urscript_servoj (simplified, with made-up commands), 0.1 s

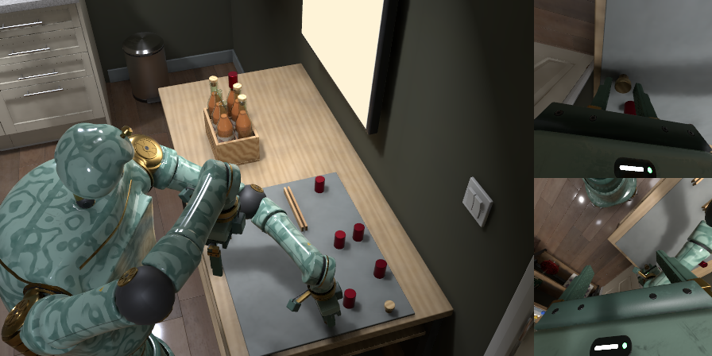R joints 135 5 -96 98 158 -101 119, 346 45 1180, 0 0 -100, 0 100 0, 110. L joints 63 17 -61 73 82 -114 113, 577 136 863, 15 8 -98, -50 86 -1, 38. Torso joints 334. Base. Camera 632 -703 2161, -18 70 -69, 97 23 -1
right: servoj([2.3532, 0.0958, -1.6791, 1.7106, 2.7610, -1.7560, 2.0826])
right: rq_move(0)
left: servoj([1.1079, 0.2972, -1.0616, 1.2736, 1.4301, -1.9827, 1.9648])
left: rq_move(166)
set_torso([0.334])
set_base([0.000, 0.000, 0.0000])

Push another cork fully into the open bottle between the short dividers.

left: servoj([1.1069, 0.2975, -1.0621, 1.2744, 1.4300, -1.9824, 1.9652])
left: rq_move(255)
set_base([0.000, 0.000, -0.0002])
